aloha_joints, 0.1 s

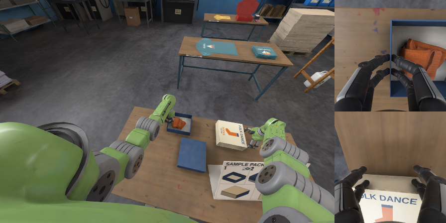R joints 28 59 -6 17 164 75 -55, 628 -462 55, 14 1 -99, -99 -8 -14, 105, tips 19 -60 147, 18 60 147, -18 60 147, -18 -60 147. L joints -3 29 28 22 28 -93 125, 618 167 44, 0 0 -100, 7 -100 0, 0, tips 18 7 146, 18 -6 147, -18 -6 147, -18 7 146. Torso joints 837. Base. Camera 108 20 857, 58 18 -79, 30 -96 0
[-0.054, 0.508, 0.483, 0.376, 0.489, -1.626, 2.184, 0.00, 0.018, 0.007, 0.146, 0.018, -0.006, 0.147, -0.018, -0.006, 0.147, -0.018, 0.007, 0.146, 0.481, 1.024, -0.102, 0.304, 2.861, 1.302, -0.964, 0.83, 0.019, -0.060, 0.147, 0.018, 0.060, 0.147, -0.018, 0.060, 0.147, -0.018, -0.060, 0.147, 0.837, 0.000, 0.000, 0.000]

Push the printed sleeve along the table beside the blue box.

[-0.053, 0.508, 0.484, 0.376, 0.491, -1.627, 2.184, 0.00, 0.018, -0.007, 0.139, 0.018, 0.014, 0.136, -0.018, 0.013, 0.137, -0.018, -0.012, 0.136, 0.480, 1.025, -0.102, 0.304, 2.861, 1.303, -0.963, 0.83, 0.019, -0.061, 0.147, 0.018, 0.060, 0.146, -0.018, 0.060, 0.147, -0.018, -0.060, 0.147, 0.837, 0.000, 0.009, 0.000]
